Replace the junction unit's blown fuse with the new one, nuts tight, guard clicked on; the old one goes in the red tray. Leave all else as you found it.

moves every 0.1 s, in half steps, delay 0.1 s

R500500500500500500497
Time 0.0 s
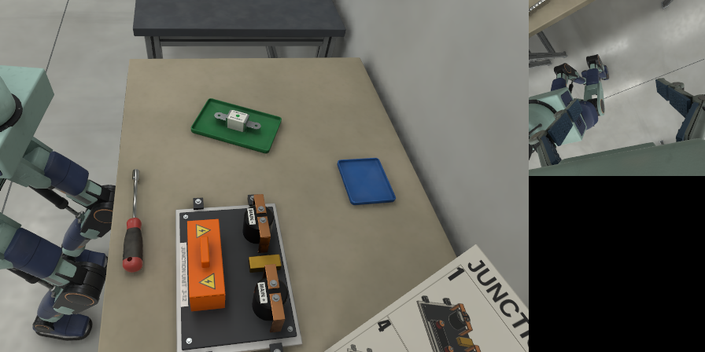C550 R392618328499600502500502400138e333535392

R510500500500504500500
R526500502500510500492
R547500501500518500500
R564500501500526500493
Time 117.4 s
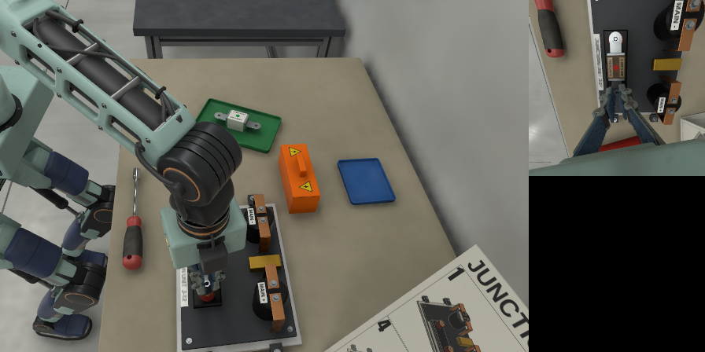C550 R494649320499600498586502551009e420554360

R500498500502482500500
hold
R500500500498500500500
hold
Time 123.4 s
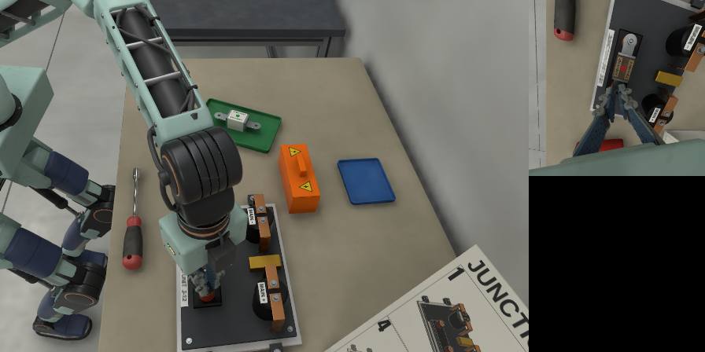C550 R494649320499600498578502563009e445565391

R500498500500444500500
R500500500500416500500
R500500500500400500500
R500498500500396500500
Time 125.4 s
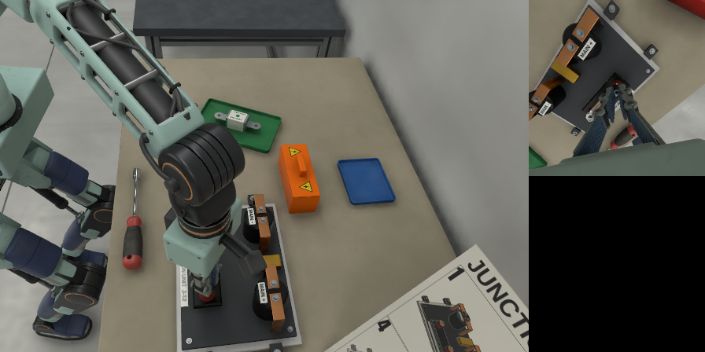C550 R495649320499600502476502403009e429554373

R500500500500394500500
R500500500500394500500
R500500500500396500500
R500500500500394500500
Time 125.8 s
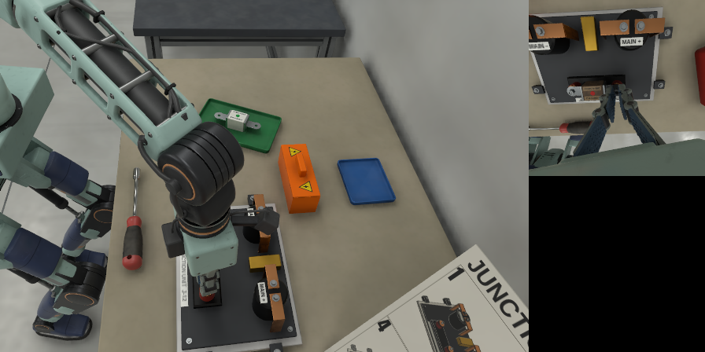C550 R494649320498600501553502415009e426553369

R500500500500394500500
R500500500500394498500
R500500500502396500500
R500500500500396500500e491502486
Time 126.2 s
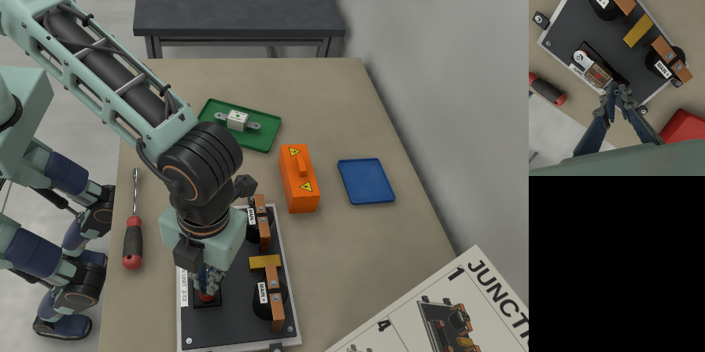C550 R494649320498600499598502480009e423554364

R500500500500396500500
R500500502500396500500
R500500500500416500500
R500500500500444500500
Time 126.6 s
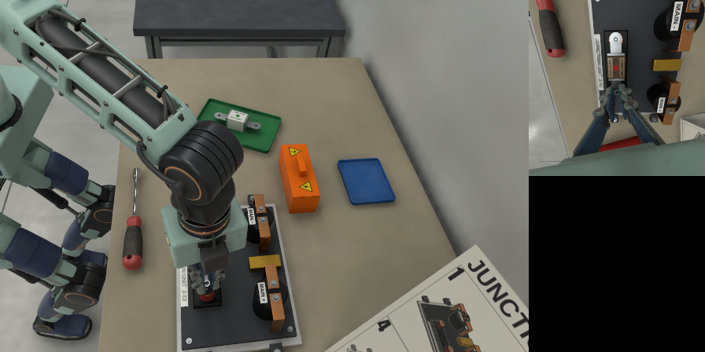C550 R494649320499600498589502545009e421554362

R500498500500470500500
hold
R500500500
hold
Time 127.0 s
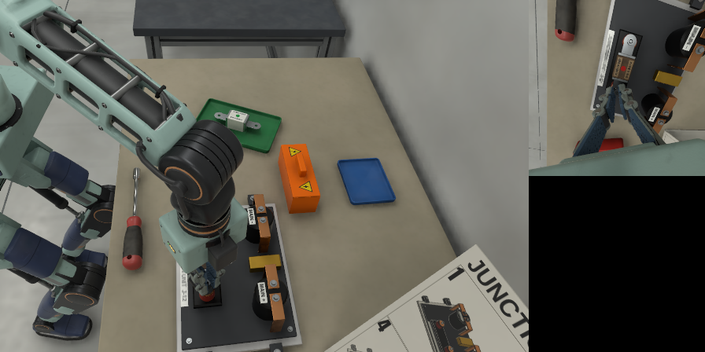C550 R494649320499600498579502562009e420554360

hold
R500496500
R500492500
R500480500500508500500
R498470500500520500500
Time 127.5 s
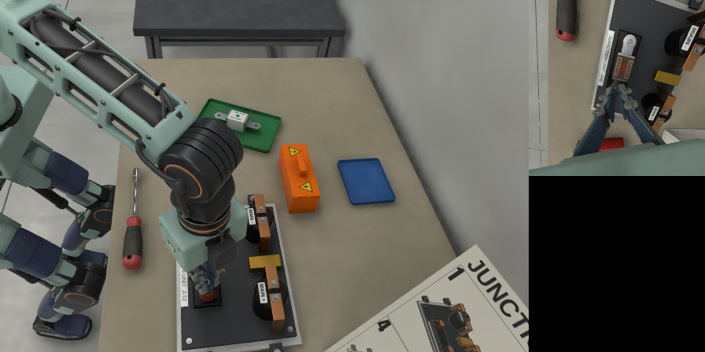C550 R494647320499600498579502561009e420554361

R497474512500528500500
R497488530500534500500
R499498541500534500500
R498498543500536500500
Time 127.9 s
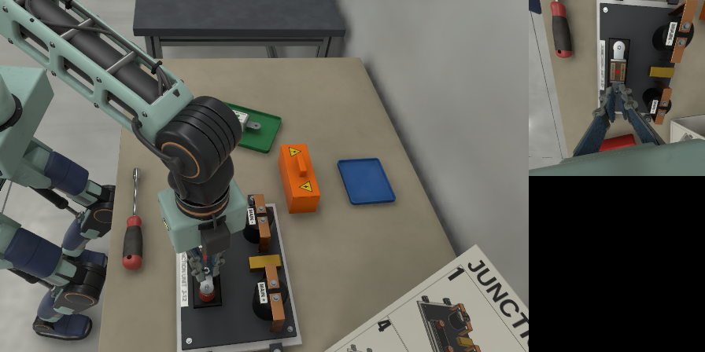C550 R494643324499600498591502542009e419551364

R496498542502536500500
R496498542502536500500
R496500544502536500500
R496500542500534502500
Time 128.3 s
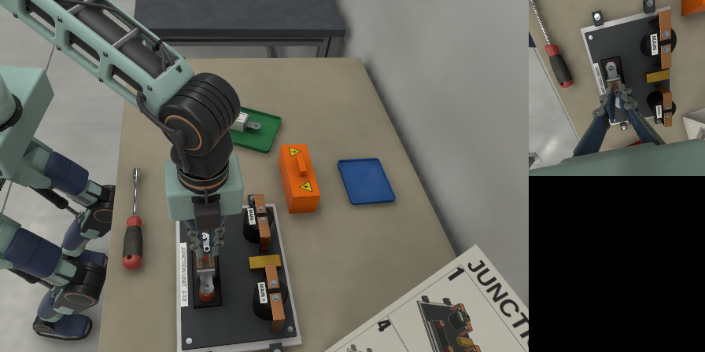C550 R493643334499600499599502516009e418547370

R496500542500534502500
R496498542500536500500
R496498542500536500500
R496498542500536500500
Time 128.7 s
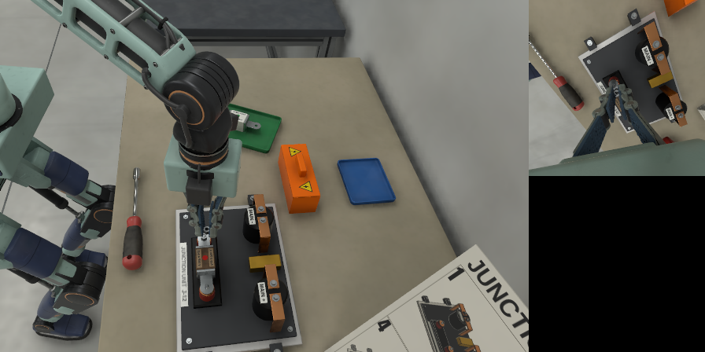C550 R492643343498600499599502489009e417543376

R496500542502536500500
R498498543502534500500
R498500543500534500500
R496502542500534500500
